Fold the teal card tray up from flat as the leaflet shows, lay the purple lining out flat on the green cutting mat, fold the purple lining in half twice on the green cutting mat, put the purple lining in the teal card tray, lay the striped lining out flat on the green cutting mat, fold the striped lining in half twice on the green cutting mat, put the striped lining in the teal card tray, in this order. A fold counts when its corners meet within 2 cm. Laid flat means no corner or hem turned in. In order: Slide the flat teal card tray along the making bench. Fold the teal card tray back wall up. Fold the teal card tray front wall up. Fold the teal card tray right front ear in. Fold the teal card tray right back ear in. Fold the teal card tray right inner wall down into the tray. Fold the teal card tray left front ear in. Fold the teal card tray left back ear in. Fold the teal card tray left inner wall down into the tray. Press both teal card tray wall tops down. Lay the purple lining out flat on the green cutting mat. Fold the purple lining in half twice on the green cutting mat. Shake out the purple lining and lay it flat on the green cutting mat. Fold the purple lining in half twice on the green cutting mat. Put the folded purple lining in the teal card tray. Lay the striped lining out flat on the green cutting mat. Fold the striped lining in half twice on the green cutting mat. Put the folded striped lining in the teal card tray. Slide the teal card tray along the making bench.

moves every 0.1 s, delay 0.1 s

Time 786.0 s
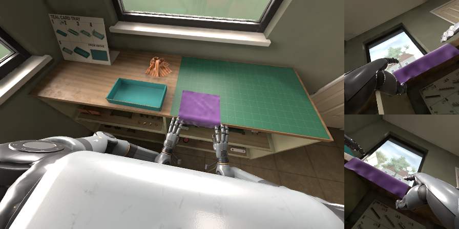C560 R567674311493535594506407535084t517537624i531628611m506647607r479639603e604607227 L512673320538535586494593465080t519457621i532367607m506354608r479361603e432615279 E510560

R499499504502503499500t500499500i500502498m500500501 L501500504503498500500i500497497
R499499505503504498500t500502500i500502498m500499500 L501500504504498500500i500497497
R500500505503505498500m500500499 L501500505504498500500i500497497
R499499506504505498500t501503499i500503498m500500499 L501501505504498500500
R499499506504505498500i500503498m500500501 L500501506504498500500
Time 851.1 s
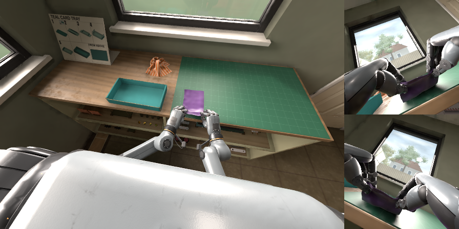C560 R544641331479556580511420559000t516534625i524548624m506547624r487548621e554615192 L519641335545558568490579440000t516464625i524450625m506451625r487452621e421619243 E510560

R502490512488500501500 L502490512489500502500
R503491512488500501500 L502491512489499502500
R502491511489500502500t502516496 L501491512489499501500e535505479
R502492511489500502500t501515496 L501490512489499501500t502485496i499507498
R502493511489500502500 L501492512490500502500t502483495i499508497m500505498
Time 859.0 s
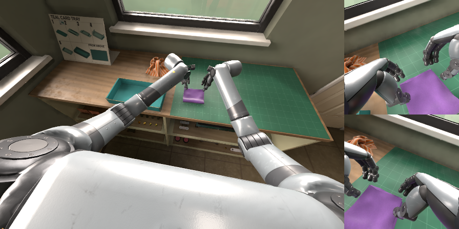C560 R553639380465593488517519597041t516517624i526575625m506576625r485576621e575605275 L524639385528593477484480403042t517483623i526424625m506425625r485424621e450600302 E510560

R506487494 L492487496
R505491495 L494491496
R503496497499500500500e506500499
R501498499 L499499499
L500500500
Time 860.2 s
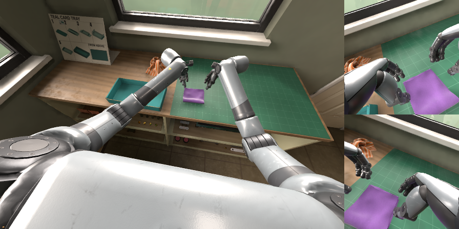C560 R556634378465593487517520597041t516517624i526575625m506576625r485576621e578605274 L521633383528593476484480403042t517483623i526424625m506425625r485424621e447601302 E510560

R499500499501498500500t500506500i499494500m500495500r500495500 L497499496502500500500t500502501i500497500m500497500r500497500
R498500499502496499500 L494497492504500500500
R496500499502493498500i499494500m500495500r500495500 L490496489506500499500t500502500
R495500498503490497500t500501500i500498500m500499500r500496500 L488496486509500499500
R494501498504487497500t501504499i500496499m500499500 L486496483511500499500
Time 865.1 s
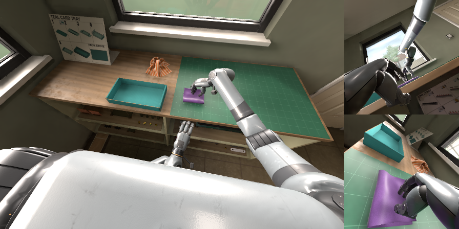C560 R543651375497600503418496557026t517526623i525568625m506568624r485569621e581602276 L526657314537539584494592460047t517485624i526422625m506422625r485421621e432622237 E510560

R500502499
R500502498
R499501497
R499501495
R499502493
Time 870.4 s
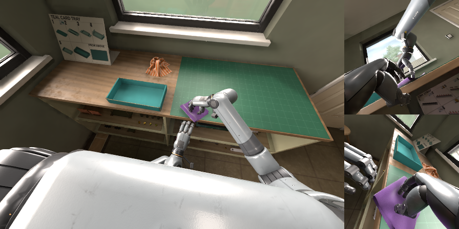C560 R537651341497600503416496554025t517526624i525568625m506568624r485569621e590613247 L526657314537539584494592460047t517485624i526422625m506422625r485421621e432622238 E510560

R501503498500493500500
R501503498499492500500
R502503498499491500500
R502503497500490501500
R502503497500490501500t500496500
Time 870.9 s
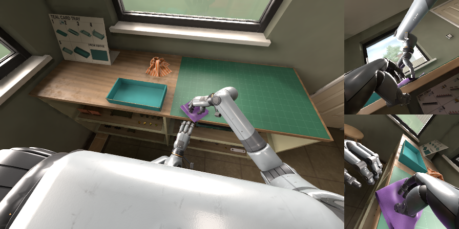C560 R537651340497600502409496541024t518527624i525568625m506568624r485569621e592611249 L526657313537539584494592460047t517485624i526422625m506422625r485421621e432622237 E510560

R502504497500490500500
R501503497499489500500
R501503497499489500500t499495501
R502503497500489500500t499495501
R502503497500489500500
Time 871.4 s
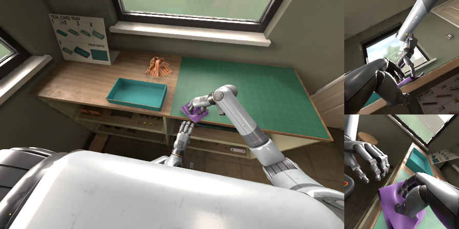C560 R537652338496600501403496523024t517527623i525568625m506568624r485569621e594609253 L526657313537539584494592460047t517485624i526422625m506422625r485421621e432622237 E510560

R502503497499489500500t499495501
R501503498499490500500t500494501
R501503498500490500500
R501503497500490500500
R501503497500490500500
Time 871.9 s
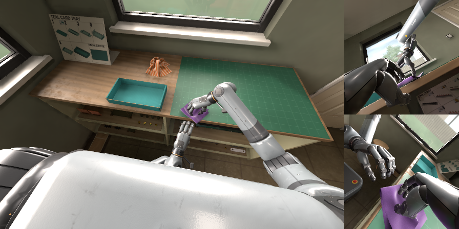C560 R537651337496600501400496504026t517525623i525568625m506568624r485569621e594607257 L526657314537539584494592460047t517485624i526422625m506422625r485421621e432622237 E510560

R501503497499491501500
R502504498499491500500t500496501
R501503498500492500500
R501503498500493500500
R501503498499493500500t500497501
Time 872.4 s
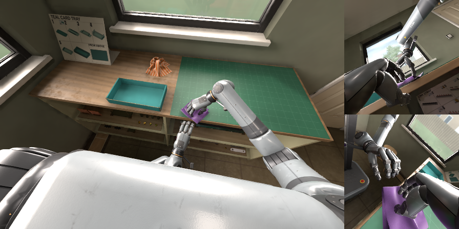C560 R537651336496600500401496488027t516524624i525568625m506568624r485569621e594605261 L526657314537539584494592460047t517485624i526422625m506422625r485421621e432622237 E510560

R501503499499495500500
hold
Rt501498500
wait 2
R501503499
Rt501499500
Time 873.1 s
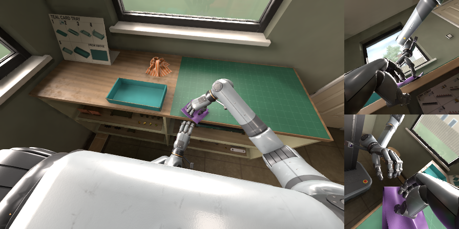C560 R537651336497600500402497482027t517524624i525568625m506568624r485569621e594604262 L526657314537539584494592460047t517485624i526422625m506422625r485421621e432622237 E510560

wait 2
R501503500500502501500
R501503501500504502500t501500501
R501503501500505501500
R501503501499506501500
R502503502499508501500
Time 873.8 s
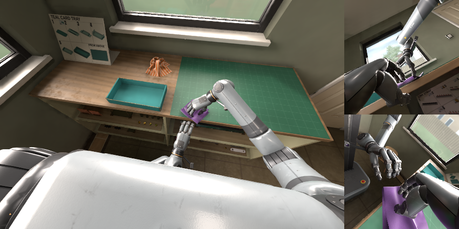C560 R537651336496600500401496487027t517525624i525568625m506568624r485569621e594605261 L526657314537539584494592460047t517485624i526422625m506422625r485421621e432622238 E510560

R502503502500509500500
R501503502500509500500
R501502502500510500500t500499500
R501502502499510501500
R501503503500510501500
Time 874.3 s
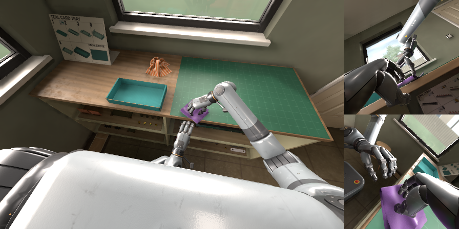C560 R538651337496600501400496503026t517526624i525568625m506568624r485569621e594607258 L526657314537539584494592460047t517485624i526422625m506422625r485421621e432622237 E510560

R501502503500511500500t500498500
R501502503500511500500
R501503503500511500500
R500502503500511500500t499498500
R500502503500511500500
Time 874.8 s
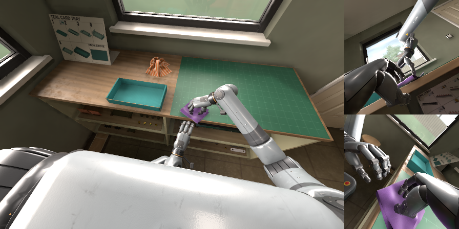C560 R538651338496600501403496524026t518525624i525568625m506568624r485569621e594609253 L526657314537539584494592460047t517485624i526422625m506422625r485421621e432622237 E510560

R500502503500510501500
R500502502500507501500t499500500
hold
hold
R500497500t499501500
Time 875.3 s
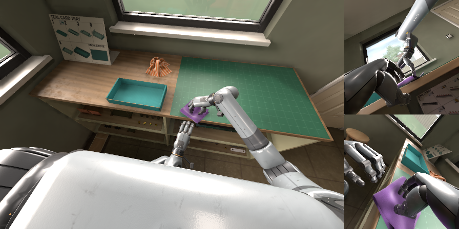C560 R538651339495600501407495536027t517524624i525568625m506568624r485569621e593610251 L526657314537539584494592460047t517485624i526422625m506422625r485421621e432622237 E510560

R500491500
R500485501
R500484501t500501500
R499490502501502501500
R498496505502503503500
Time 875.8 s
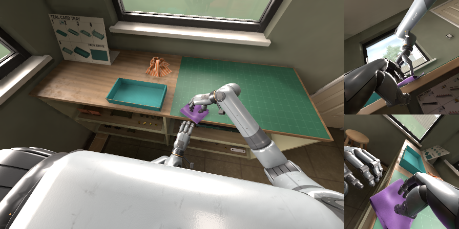C560 R537646339495600502407495536026t516525624i525568625m506568624r485569621e594609251 L526657313537539584494592460047t517485624i526422625m506422625r485421621e432622237 E510560

R496498508503505506500
R494497511505507508500
R492497513506509509500
R490496515506510510500
R490496517507510511500
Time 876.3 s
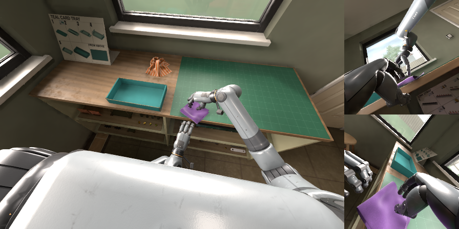C560 R534644345483598511414480547026t516526624i525568625m506568624r485569621e590613248 L526657313537539584494592460047t517485624i526422625m506422625r485421621e432622237 E510560

R490497516507510510500
R491497514506509509500
R492497513505508508500
R494498510504506507500
R496499506503504505500
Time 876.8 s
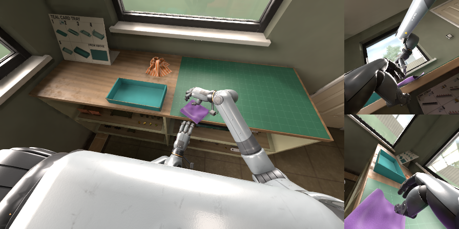C560 R529642353470592524427462556026t516526624i525568625m506568624r485569621e585616246 L526657313537539584494592460047t517485624i526422625m506422625r485421621e432622237 E510560

R499500503502503502500
hold
hold
hold
hold
R499502500
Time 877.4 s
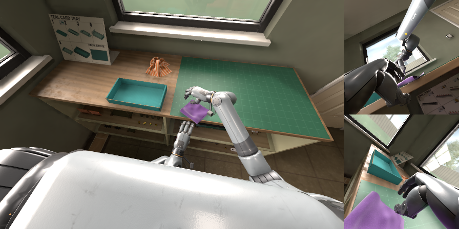C560 R528642355467590528431457558026t516526624i525568625m506568624r485569621e583617245 L526657313537539584494592460047t517485624i526422625m506422625r485421621e432622237 E510560

R499504499
R500507499
R500510500
R500511500
R500510500
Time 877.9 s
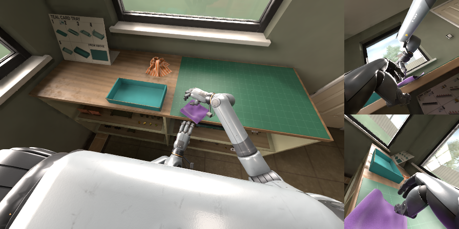C560 R527646355467590528431457558026t516526624i525568625m506568624r485569621e582617244 L526657313537539584494592460047t517485624i526422625m506422625r485421621e432622237 E510560

R501508500
R501506500
hold
hold
hold
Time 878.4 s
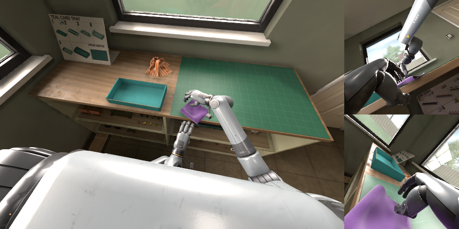C560 R528649355467590528431457558026t516526624i525568625m506568624r485569621e582617244 L526657313537539584494592460047t517485624i526422625m506422625r485421621e432622237 E510560

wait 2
R500500500
R499501500
R499502501
R499502501
R499502501
R499502500
R499503500t501500500
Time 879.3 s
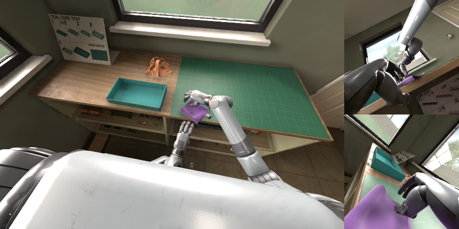C560 R527649355467590528431457558025t516526624i525568625m506568624r485569621e582617244 L526657313537539584494592460047t517485624i526422625m506422625r485421621e432622237 E510560

Rt501499500
R499502500
R497502500
R495502499
R494501498t501497501
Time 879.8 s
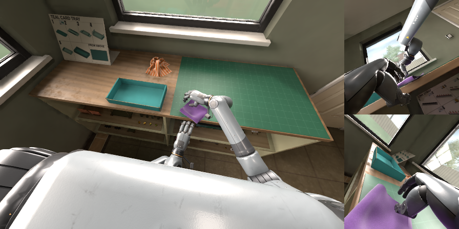C560 R527650355467590528431457558024t517527623i525568625m506568624r485569621e581618244 L526657314537539584494592460047t517485624i526422625m506422625r485421621e432622237 E510560

R494501498
R493502498
R492502497
R492502496t500497500
R492502496
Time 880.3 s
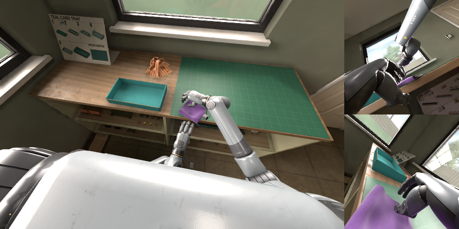C560 R523650354467590528431457558025t517526624i525568625m506568624r485569621e580618244 L526657314537539584494592460047t517485624i526422625m506422625r485421621e432622237 E510560

R493501496
R493501496t501497501
R493502495t501497501
R493502494
R493502494
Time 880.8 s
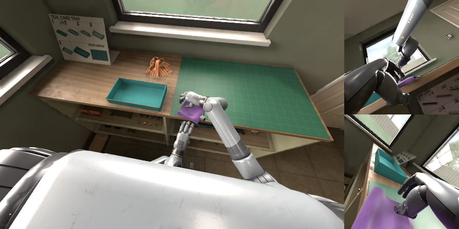C560 R520649352467590528431457558026t517525624i525568625m506568624r485569621e578619242 L526657313537539584494592460047t517485624i526422625m506422625r485421621e432622237 E510560

R493502494
R493502494
R494502494
R495502494
R495503494
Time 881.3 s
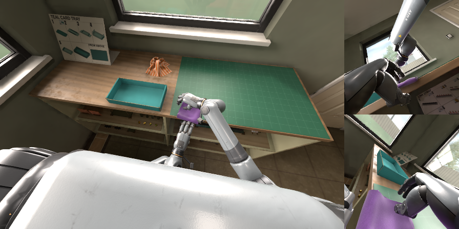C560 R517649349467590528431457558026t517525624i525568625m506568624r485569621e577620240 L526657313537539584494592460047t517485624i526422625m506422625r485421621e432622237 E510560

R495503495
R496502495
R497503495
R498503496
hold
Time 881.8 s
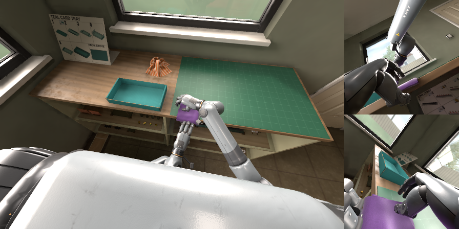C560 R515649347467590528431457558026t517526624i525568625m506568624r485569621e576620238 L526657313537539584494592460047t517485624i526422625m506422625r485421621e432622237 E510560

R499503499
hold
hold
R500496500
R500490500
R500485501
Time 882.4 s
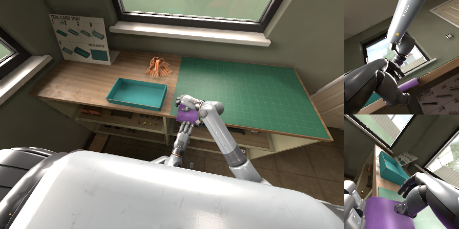C560 R514649346467590528431457558026t517525624i525568625m506568624r485569621e576621238 L526657314537539584494592460047t517485624i526422625m506422625r485421621e432622237 E510560

R501483500t500501500
R507486498500501501500t499502499
R514490497500503501500
R521491495500504502500
R526488494500506503500
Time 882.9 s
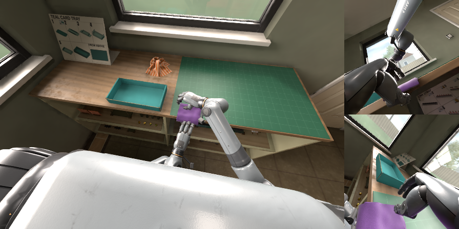C560 R519641345467590529433456560026t517525623i525568625m506568624r485569621e579620235 L526657313537539584494592460047t517485624i526422625m506422625r485421621e432622237 E510560

R530486493500508503500
R533484494501509503500e504499480
R536484493500509503500 L499500502
R536485492500509503500 L498500504
R537485492500509504500 L498500506501499500500
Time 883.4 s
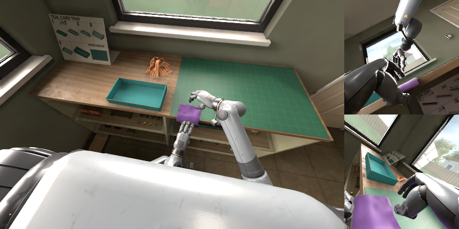C560 R534634342467588534444453568026t517525623i525568625m506568624r485569621e582619226 L526657314537539584494592460047t517485624i526422625m506422625r485421621e432622238 E510560

R537485491500509504500 L498499507
R536486489501509503500e501497477 L497499509501499501500
R535487485502510503500 L496500510
R535489482503510503500 L496500510501499500500
R535490480503510503500 L497500510501498500500
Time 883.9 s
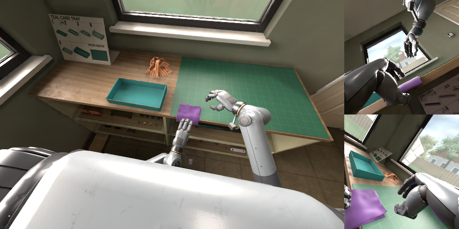C560 R556625335468585543463447576026t517525623i525568625m506568624r485569621e584617210 L524657319535538585494592462047t517485624i526422625m506422625r485421621e432622240 E510560

R535491479503511503500 L499500511
R534492479503511503500 L500500511
R533492479503511503500e489493472 L500500511
R532491480503510503500 L500500511
R528492482502509502500 L500500510
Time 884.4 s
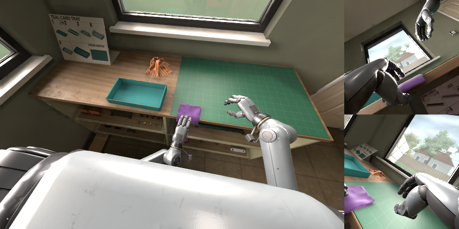C560 R573621326472580553480442579026t517525623i525568625m506568624r485569621e580613197 L524656324534537586494592462047t517485624i526422625m506422625r485421621e433622243 E510560

R525493485502508502500 L501500509
R521495488502506502500 L501500507
R516496491501504501500 L500500505
R509498495500503500500 L500500503
R503499499500501500500
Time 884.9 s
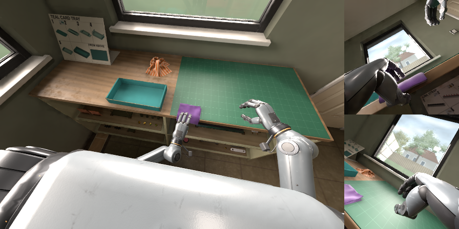C560 R586617318477577559492438578026t517525623i525568625m506568624r485569621e577609187 L524656329534537586494592462047t517485624i526422625m506422625r485421621e433622246 E510560

R500500500
hold
hold
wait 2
L500500499
hold
